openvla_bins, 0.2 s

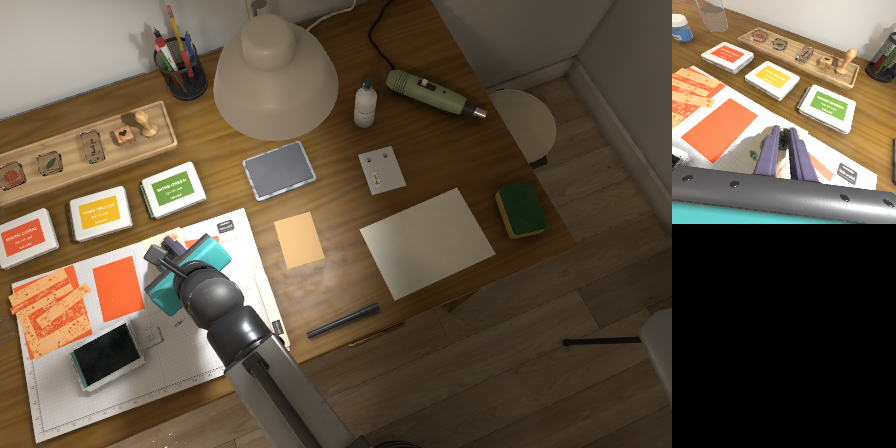R -307 44 909, -53 -25 81, 69 -68 25, 15. Camera 900, 1 -33 -94

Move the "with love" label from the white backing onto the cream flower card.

128 128 129 128 128 128 61
